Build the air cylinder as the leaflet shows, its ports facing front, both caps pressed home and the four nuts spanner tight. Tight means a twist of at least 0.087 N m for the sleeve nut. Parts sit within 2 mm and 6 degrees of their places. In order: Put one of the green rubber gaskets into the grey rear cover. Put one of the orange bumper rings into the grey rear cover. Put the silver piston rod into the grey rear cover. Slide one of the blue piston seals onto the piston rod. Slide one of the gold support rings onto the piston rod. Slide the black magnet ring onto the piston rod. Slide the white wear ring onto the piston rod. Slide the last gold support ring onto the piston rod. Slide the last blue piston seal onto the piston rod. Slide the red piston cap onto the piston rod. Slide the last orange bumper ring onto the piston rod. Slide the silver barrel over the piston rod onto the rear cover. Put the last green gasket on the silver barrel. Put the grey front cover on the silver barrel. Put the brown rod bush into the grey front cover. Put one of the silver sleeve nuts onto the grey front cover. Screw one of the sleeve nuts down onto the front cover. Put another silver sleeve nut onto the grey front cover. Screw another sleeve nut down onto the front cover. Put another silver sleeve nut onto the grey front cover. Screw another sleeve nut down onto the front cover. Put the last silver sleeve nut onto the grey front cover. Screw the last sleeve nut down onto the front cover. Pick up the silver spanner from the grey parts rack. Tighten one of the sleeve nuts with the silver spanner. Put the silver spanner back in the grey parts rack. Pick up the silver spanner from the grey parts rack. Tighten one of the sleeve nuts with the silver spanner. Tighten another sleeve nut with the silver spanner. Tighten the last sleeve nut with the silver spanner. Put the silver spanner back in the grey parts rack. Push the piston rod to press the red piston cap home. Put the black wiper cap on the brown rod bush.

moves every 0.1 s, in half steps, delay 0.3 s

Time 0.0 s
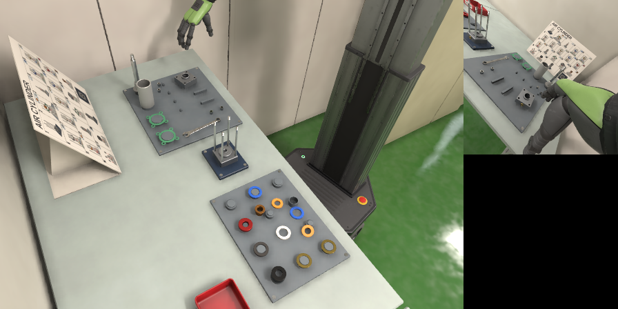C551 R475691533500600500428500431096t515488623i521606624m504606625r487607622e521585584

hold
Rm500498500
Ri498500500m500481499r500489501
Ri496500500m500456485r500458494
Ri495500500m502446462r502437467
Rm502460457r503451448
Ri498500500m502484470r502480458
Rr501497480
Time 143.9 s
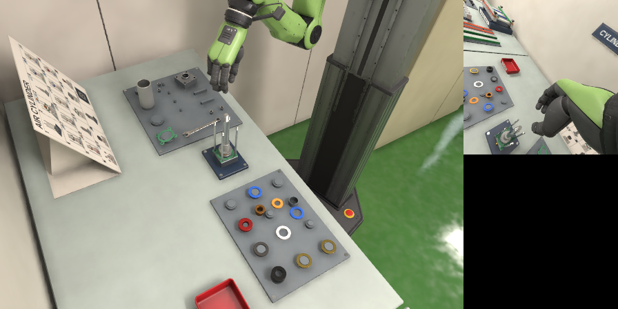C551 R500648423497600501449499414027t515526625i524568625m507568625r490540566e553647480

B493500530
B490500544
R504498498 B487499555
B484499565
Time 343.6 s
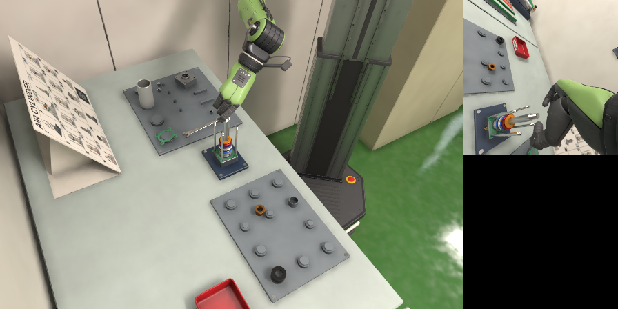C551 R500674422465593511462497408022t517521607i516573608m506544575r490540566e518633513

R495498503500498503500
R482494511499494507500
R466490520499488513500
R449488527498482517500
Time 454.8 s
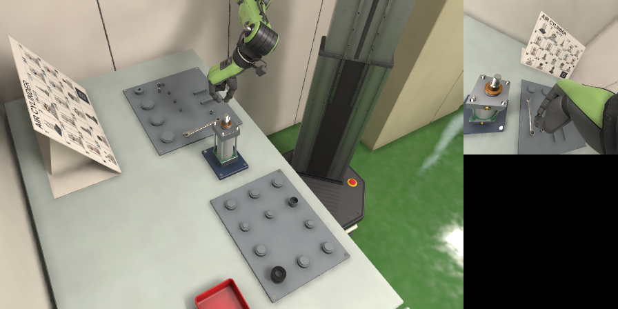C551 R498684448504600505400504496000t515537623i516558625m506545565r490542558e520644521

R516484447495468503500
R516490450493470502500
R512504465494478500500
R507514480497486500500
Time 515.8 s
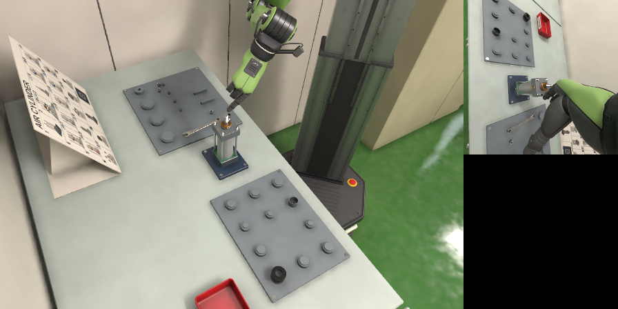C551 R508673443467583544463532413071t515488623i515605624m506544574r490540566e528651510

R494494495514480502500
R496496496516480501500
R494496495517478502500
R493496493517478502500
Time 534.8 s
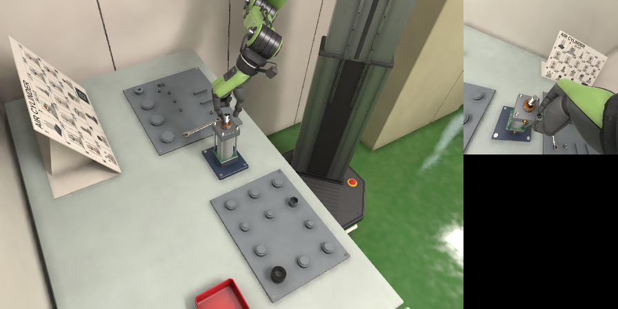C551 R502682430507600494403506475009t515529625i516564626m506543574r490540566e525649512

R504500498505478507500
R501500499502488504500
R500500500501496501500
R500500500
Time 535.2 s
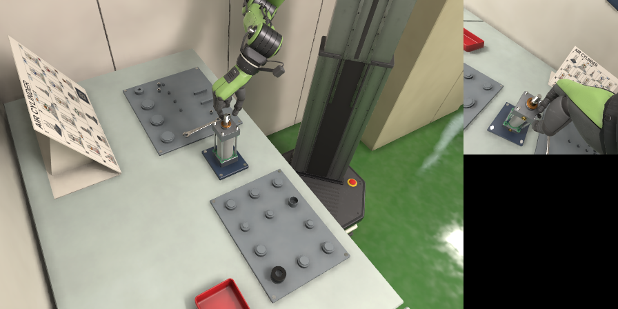C551 R502682430501600501411502455009t515529625i516564626m506543574r490540566e525649514

hold
hold
hold
Rt500506500i500495500
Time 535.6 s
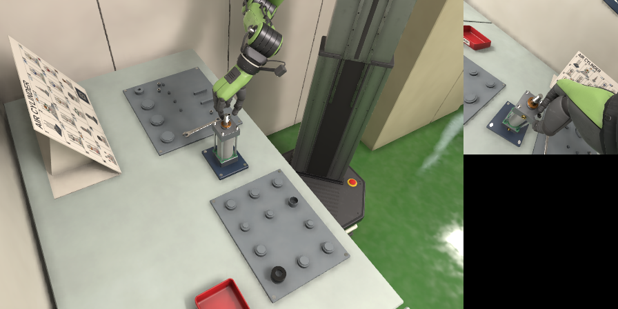C551 R502682430500600502413501450009t515529625i516564626m506543574r490540566e525649514

hold
Rt500505500i500494500
Rt500505500i501494500
Rt500505500i501494500
Rt500502499i500497499
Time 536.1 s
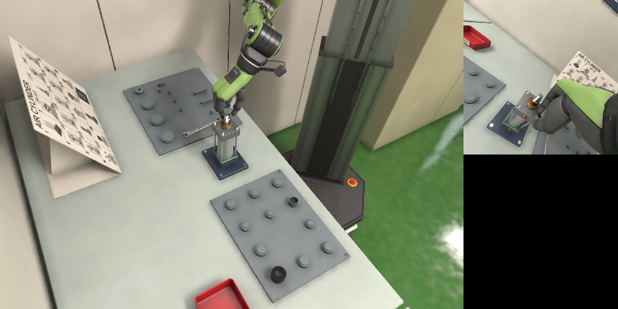C551 R503682430500600502413501450002t515534625i516560626m506543574r490540566e525649514

Rt500506498i501492497m500500499
Rt501511496i502487495m501500497r500500497
Rt502515495i503484494
Rm500500497r500500497
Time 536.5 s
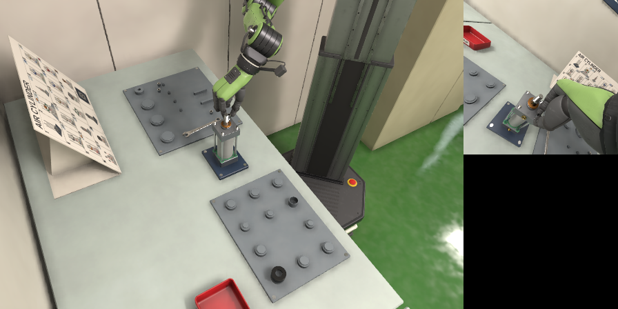C551 R503682430500600502413501451000t515536625i516558626m506543574r490540566e525649514

Rm500500497r500500497
Rm500500497
Rm500500497r500500497
hold
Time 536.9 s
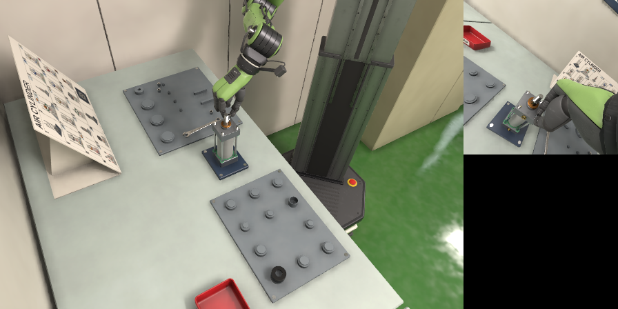C551 R502682430500600502413501451000t515537624i517557626m506543571r490540562e525649514

Rm500500497r500501497
R500500500499504499500
R500500500496512496500m500500497r500501498
R500500500495522493500
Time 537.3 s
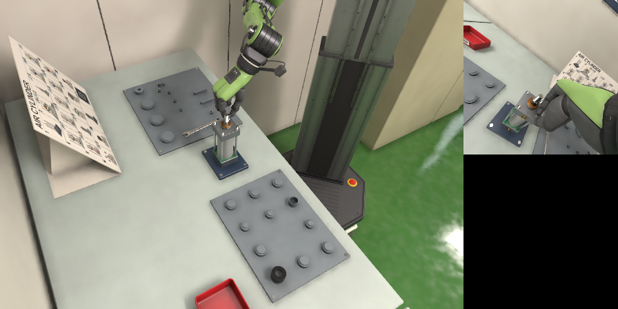C551 R502682430500600502413501451000t515537624i517557626m506543567r490541558e525649514

R499500501492530490500
R499500501491536489500m500501499r500501499
R500502503491536489500
R500502503491536489500
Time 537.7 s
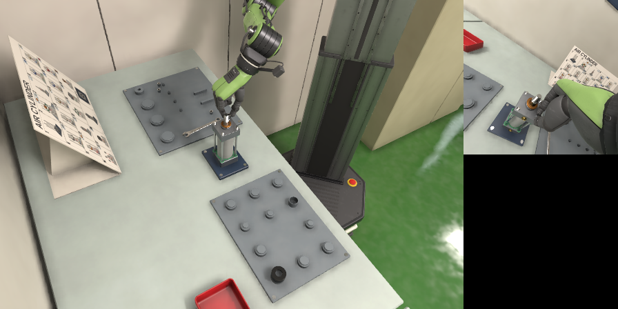C551 R502682430504600498407503463000t515537624i517557626m506544564r490542556e525649513

R500502503491538489500
R500500503492538490500
R500500503491538492500
R503502503491538492500t504515495r500501500
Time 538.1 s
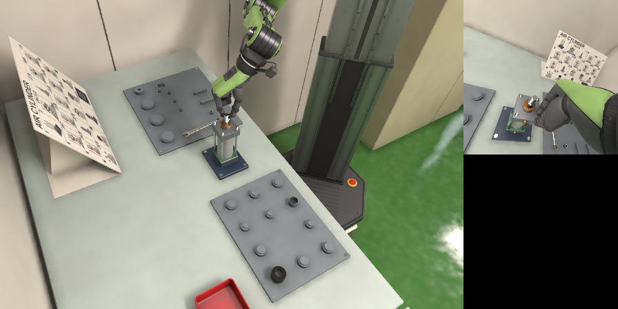C551 R502682430510599489401509489000t515537624i517557626m506544563r490543556e526650511

R503500503491538492500
R503500503493538493500
R503502503493538493500
R504502501493538493500
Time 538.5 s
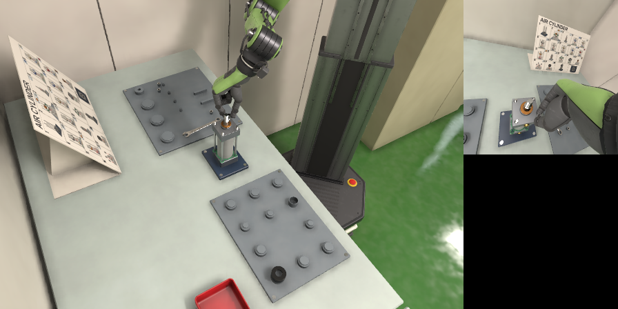C551 R502682430512597479402515516000t515537624i517557626m506544563r490543556e527651508

R504500501493538493500
R503500500494534495500
R503500500496528496500
R503500500497520497500
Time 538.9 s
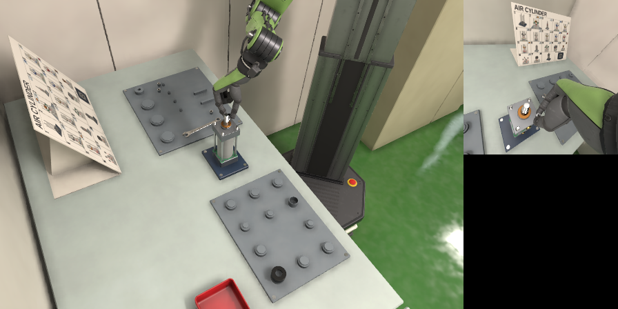C551 R503682430509595471411521541000t516537625i517557626m506544563r490544556e528652505

hold
hold
hold
Rt502508498i500493498
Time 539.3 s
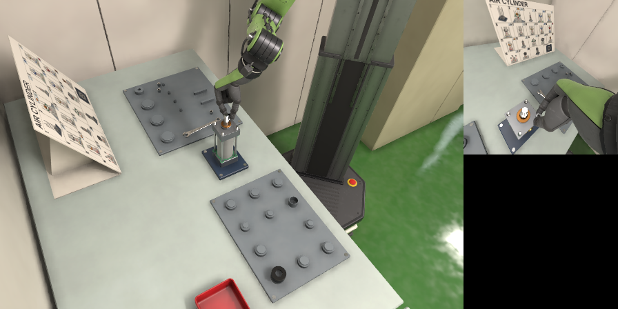C551 R503682430506594467419524553000t515537625i517557626m506544563r490544556e529652503

Rt500501500i500500501
Rt500499500i500501500
Rt500498499i500502499
Rt500496500i500503499
Rt500494500i499506500m500500502r500499502
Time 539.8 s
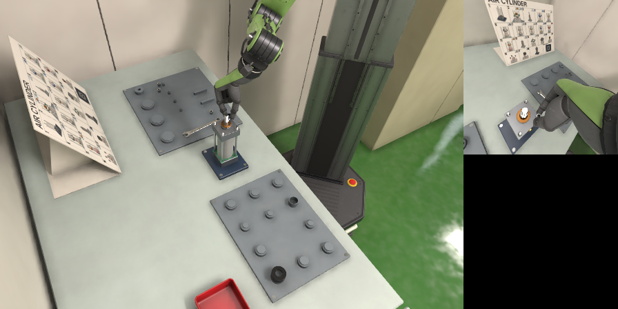C551 R503682430507594468418524553001t515535625i517559627m506544563r490544556e529652503

Rt500495500i499505500m500499505r500499505
Ri499503500m500499504r500499505
Ri499500500m500499507r500499505
Rr500499505
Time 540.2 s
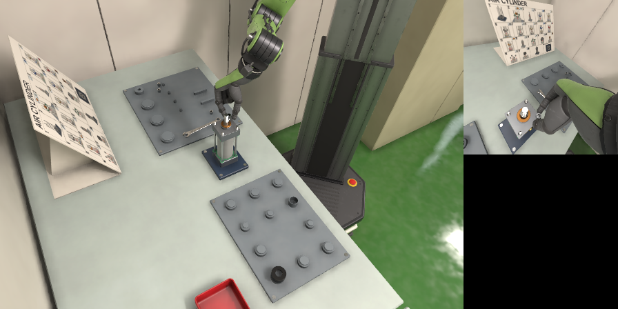C551 R503682430507594467418524553009t515530625i516564626m507544565r490543558e529652503

Rm500500505r500498504
Rr500499503
hold
hold
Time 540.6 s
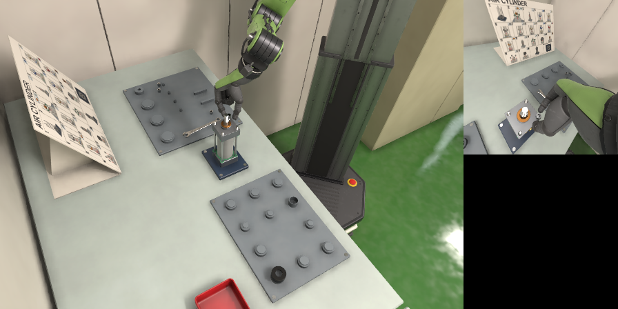C551 R503682430507594467418524553010t515529625i515565626m507543572r490541565e529652503

R500500500501492501500
R500498500503482503500
R500498500504470504500
R500498497506464505500
R500500497507462507500
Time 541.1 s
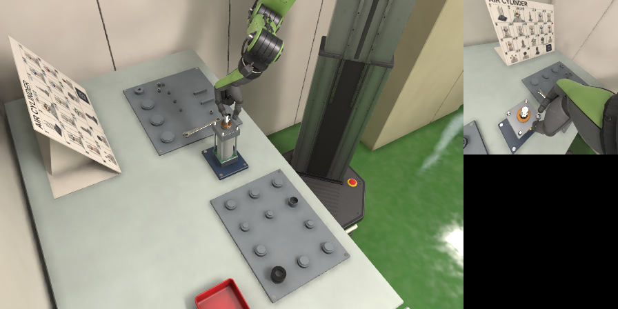C551 R503682430507595468416523550010t515529625i515564626m507543574r490540566e528652504

R500500497507462507500
R500500497507462507500
R500500497509462508500
R500500497509462508500
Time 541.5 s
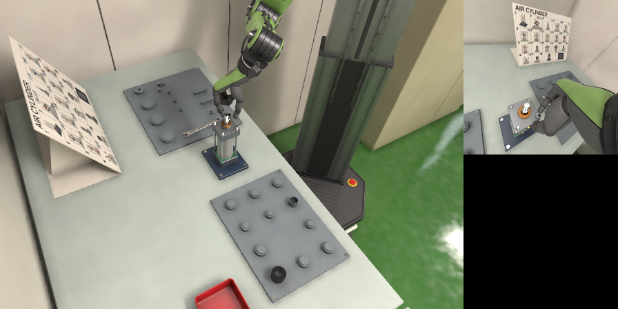C551 R503682430511596474407519531010t515529625i515564626m507543574r490540566e527651506

R501500499509462508500
R501498499509462508500
R500498497509462511500m500500501
R501500496509464511500
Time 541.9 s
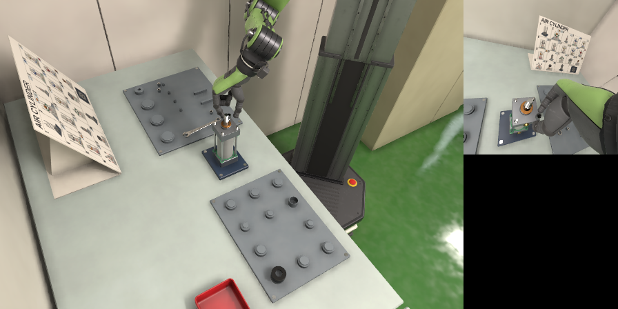C551 R503682430511598485401512502010t515529625i515564626m507543574r490540566e526650510

R503500497509464511500
R503500497509464511500
R503500497509464511500
R504500498508470510500
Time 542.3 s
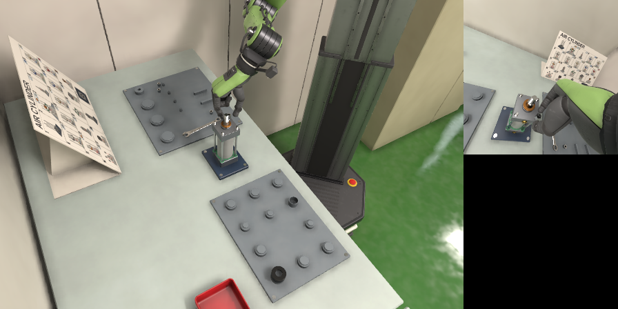C551 R502682430507600494403506475010t515529625i515564626m507543574r490540566e525649512

R503500500505478507500
hold
R501500499501496501500
hold
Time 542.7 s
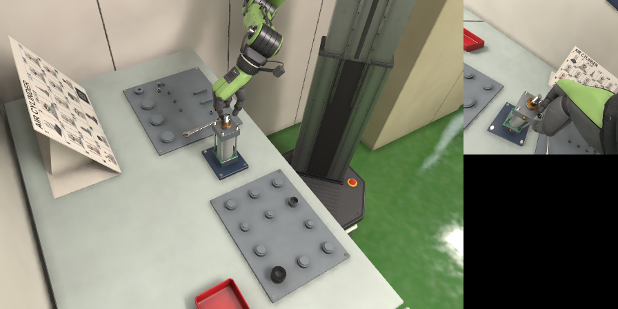C551 R503682430501600501411502455010t515529625i515564626m507543574r490540566e525649514

hold
Rt500505500i501494500
Ri501493500
Rt500505500i501493500
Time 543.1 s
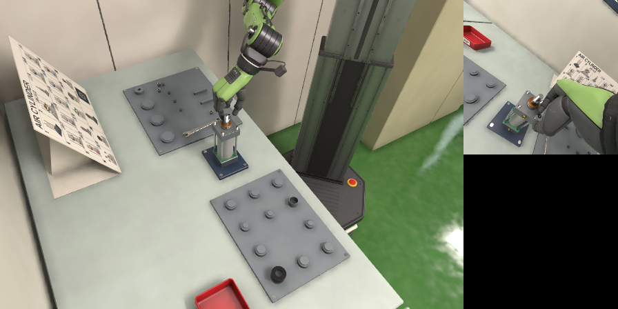C551 R503682430500600502413501450010t515529625i515564626m507543574r490540566e525649514

Rt500505500i501494500
Rt500505500i500498499
Rt500505500
Rt500503499i501491498
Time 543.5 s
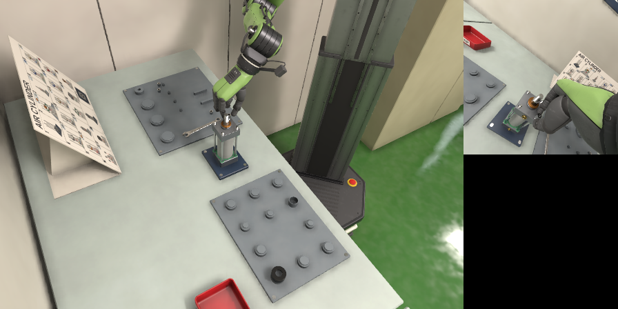C551 R503682430500600502413501450002t515534625i516559627m507543574r490540566e525649514

Rt500508497i502485496m500500498r500500498
Rt501513495i503480493m500500497r500500497
Rt501514495i503480493m500500497r500500497
Ri503482493m500500497r500500497
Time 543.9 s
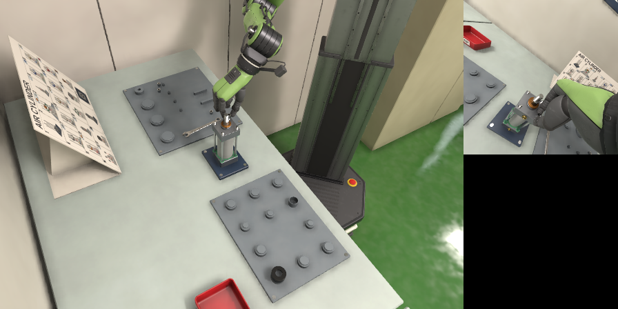C551 R503682430500600502413501450000t515537625i516558627m507543574r490540566e525649514

Rt502514495m500500497r500500497
Rm500500497r500500497
Rm500500497r500500497
hold
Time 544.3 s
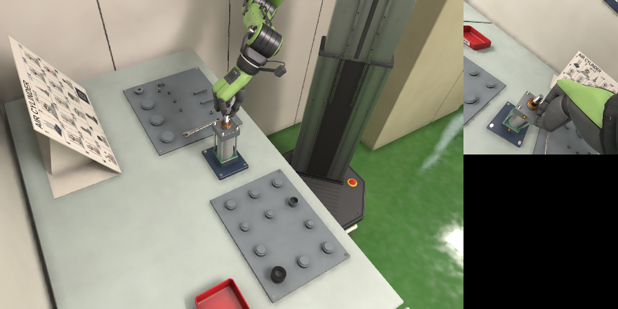C551 R502682430500600502413501450000t515537624i516556627m507543570r490541562e525649514

R501498501500502500500m500500497r500501497
R501498501497508497500
R500500503496516496500m500500497
R500500503494526492500m500501498r500501499
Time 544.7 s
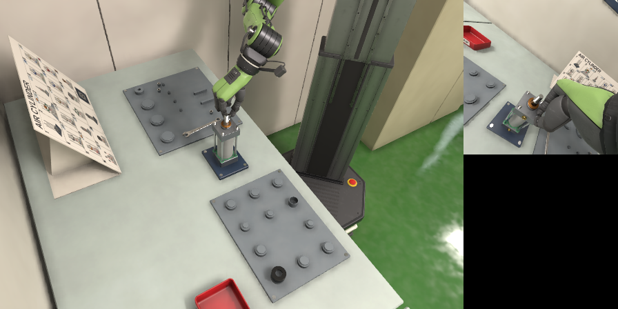C551 R502682430500600502413501450000t515537624i516556626m507543567r490541558e525649514

R500500503492534490500
R500500503491538489500
R502500504491538489500
R502500504491538489500
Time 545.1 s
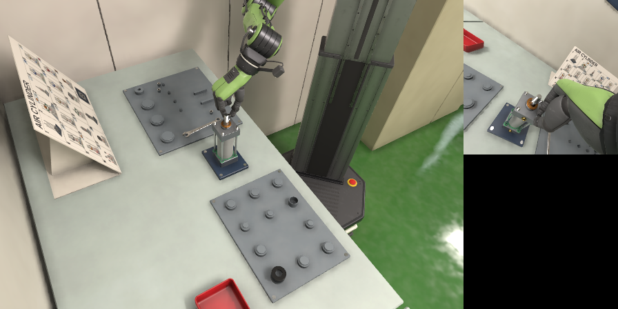C551 R502682430504600498407503463000t515536624i516556626m507544564r490542556e525649513

R502500504492538490500
R503500503491538492500
R503500503491538492500
R503500503491538492500
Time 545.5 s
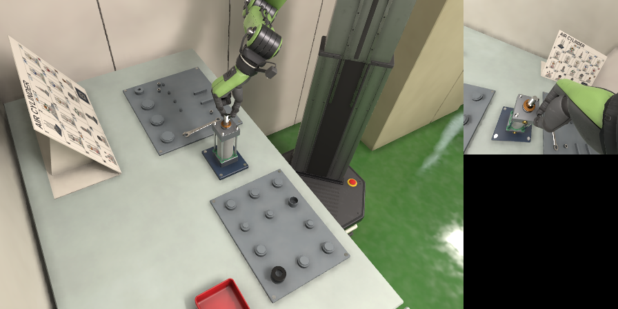C551 R502682430509599490401508486000t515536624i516556626m507544564r490542556e525650511

R503500503491538492500
R506500503491538492500
R506500503493538493500
R506500503493538493500
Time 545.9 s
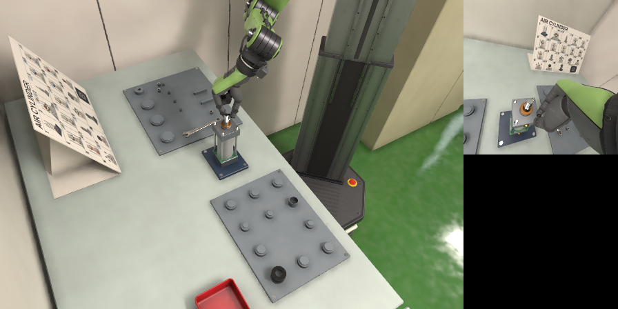C551 R502682430512597480402515515000t515536625i516556626m507544564r490542556e527651508

R506500503493538493500
R506500503494532495500
R506500500496524496500
R506500500497514497500
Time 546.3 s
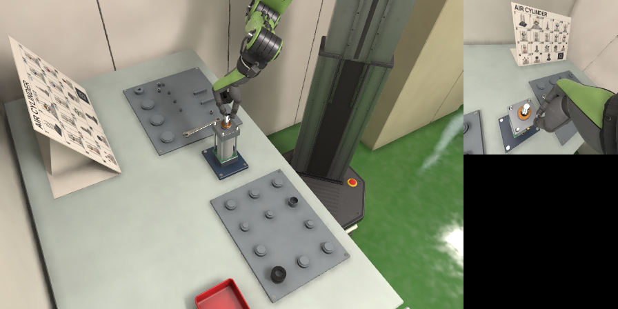C551 R502682430509595471411521540000t515536625i516556626m507544564r490542556e528652505

hold
hold
Rt501512496i502487496m500501499r500501500
Rt501504499i501496499m500500499r500501500
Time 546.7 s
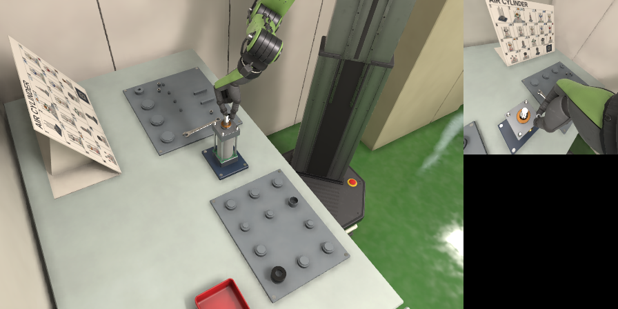C551 R502682430506594467419524553000t515536625i516556626m507544564r490542556e529652503

Rt500499500i500501500m500499500r500499500
Rt500498500i500502500m500499501r500499500
Rt500496500i500502499
Rt500495500i499503499
Rt500495500i499507499m500501503r500499504
Rt500497500i499506499m500500504r500499505
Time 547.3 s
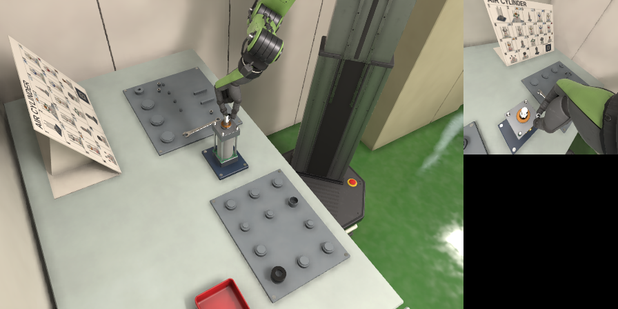C551 R503682430506594467419524553003t515533625i516560627m507544564r490542556e529652503

Rt500499500i500503500m500498505r500500507
Rm500498505r500499506
Ri500499500
Ri500498500r500499502
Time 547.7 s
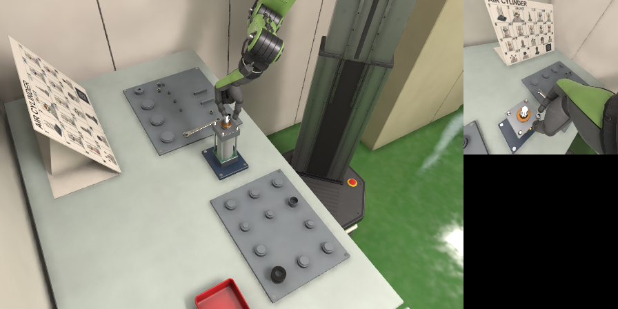C551 R503682430507594467418524553011t515529625i515566625m507544568r490541561e529652503

Rm499500502r500500501
hold
Rm500501502
R500500500500498500500
R499500499501492501500
R499498499503482503500m500501501
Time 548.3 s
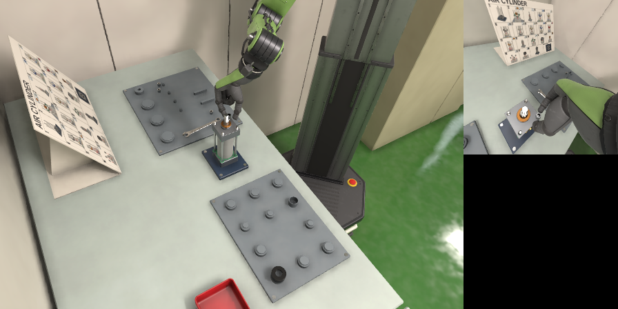C551 R503682430507594467418524553009t515529625i515564626m506542573r490540566e529652503

R499498499504472504500
R500498500506464505500
R499500499507462507500
R500500497509462505500
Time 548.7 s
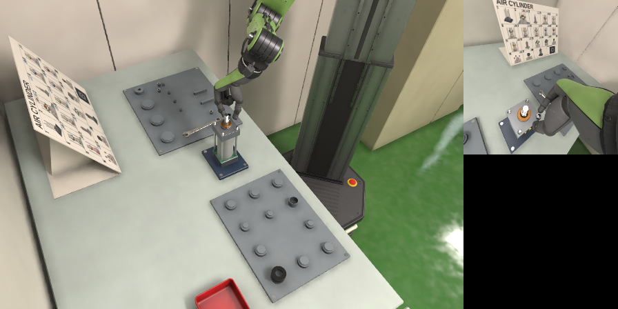C551 R503682430508595469414522545010t515529625i515564626m507543574r490540566e528652504

R500498497509462508500
R500498497509462508500
R501500499509462508500
R501500499509462508500
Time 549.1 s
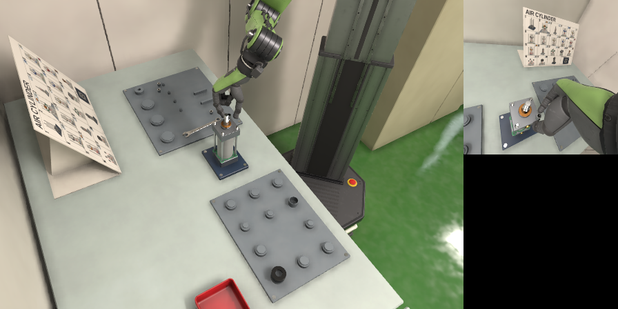C551 R503682430512597479403516518010t515529625i515564626m507544574r490540566e527651508

R501498496509462508500
R501498496508462510500
R503500497509462511500
R501500499509464511500
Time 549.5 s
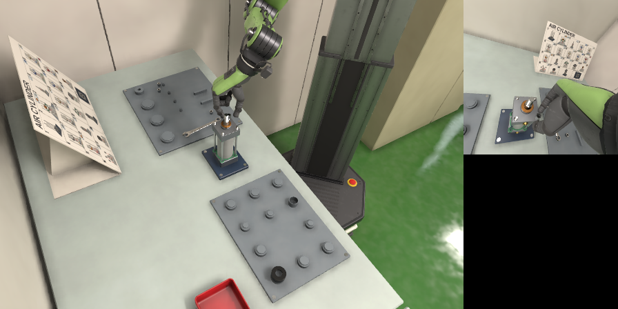C551 R502682430510599488401509492010t515529625i515564626m507544574r490540566e526650510

R501500499509464511500
R503500497509466511500
R503500497508470510500
R503500497506478508500
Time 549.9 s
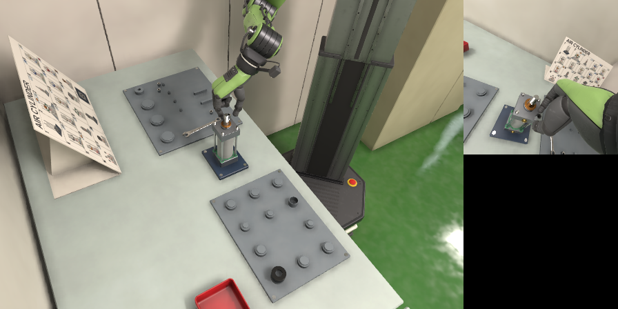C551 R502682430505600497406503465010t515529625i515564626m507544574r490540566e525649513

R503500500504488504500
hold
hold
hold
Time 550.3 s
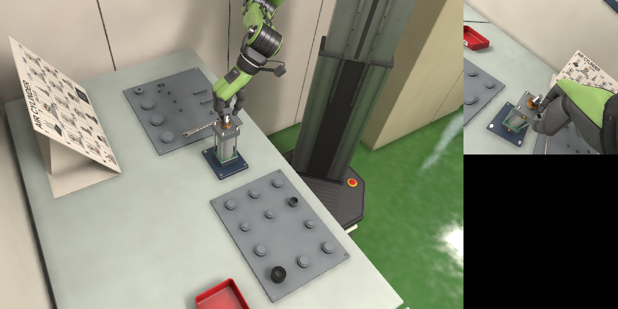C551 R502682430499600502413501450010t515529625i515564626m507544574r490540566e525649514

Rt500506500i500494500
hold
Rt500506500i501493500
Rt500506500i501493500
Rt500505499i500498499
Rt500502499i501495498
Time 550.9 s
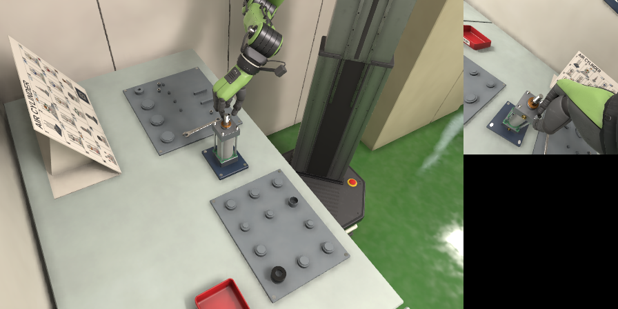C551 R503682430500600503413501450003t515534625i516559626m507544574r490540566e525649514

Rt501507498i502489497m500500499
R500500500t501512496i502484495m500500497r500500497
Rt502515495i503481493
Rm500500497r500500497
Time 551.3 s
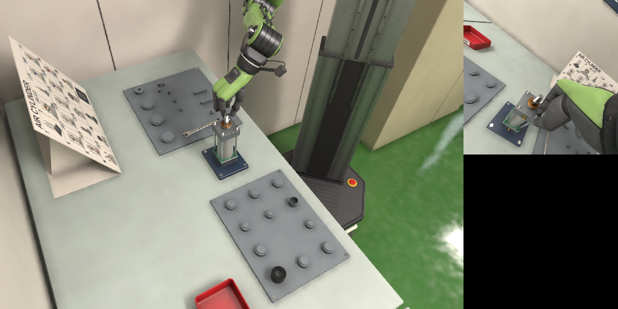C551 R503682430500600502413501450000t515536625i516558626m507544574r490540566e525649514

Rm500500497r500500497
Ri503484494m500500497
Rm500500497r500500497
hold
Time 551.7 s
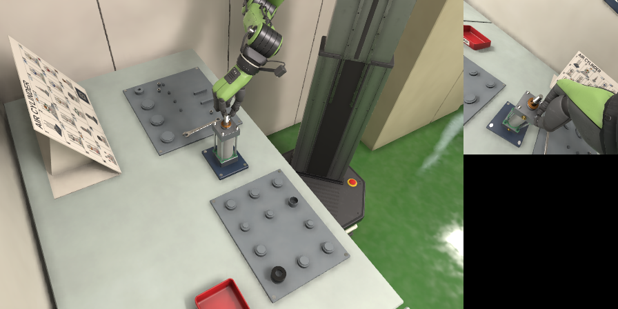C551 R502682430499600502413501450000t515537625i516556626m507544571r490540562e525649514

Rm500500497r500501497
R501500501499504499500
R501500501496512496500m500500497r500501498
R501500501494522492500
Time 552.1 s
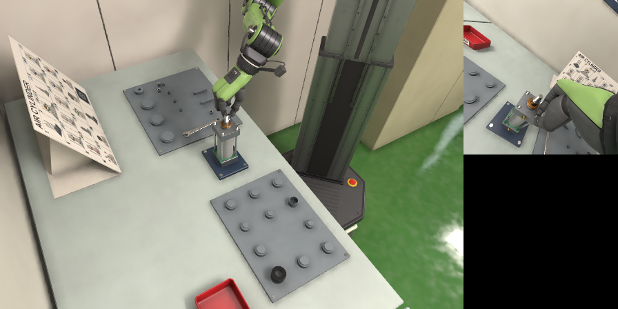C551 R502682430499600502413501450000t515537625i517556626m507544567r490541558e525649514

R501500501492530490500
R500500503491536489500m500501498r500501499
R500502503491538489500
R500502503491538489500
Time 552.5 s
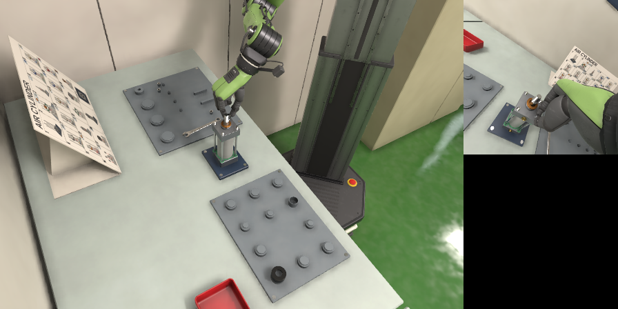C551 R502682430503600499408503460000t515537624i517556626m507544564r490542557e525649514

R500502503491538489500
R502502504492538490500
R503502503492538490500
R503502503491538492500
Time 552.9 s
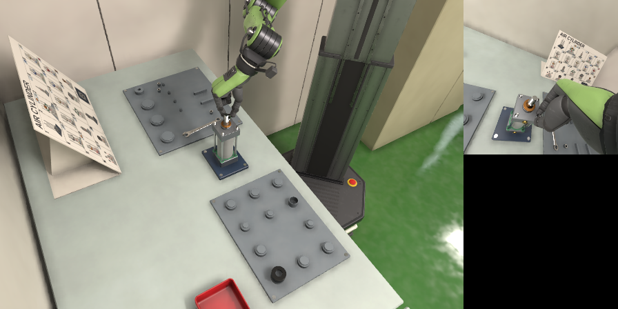C551 R502682430510599489401509489000t514537624i517556626m507545562r490543556e526650511

R503502503491538492500t504515495
R503502503491538492500
R503502503493540493500
R504502501493540493500
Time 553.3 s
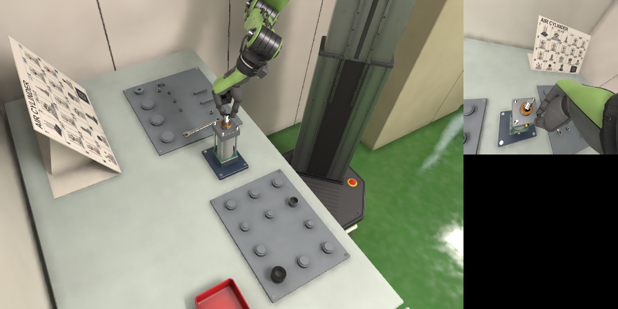C551 R502682430512597481402514512000t514537624i517556626m507545562r490543556e526651509

R504502501493538493500
R504502501494534495500
R506502500496528496500
R504502498497520497500
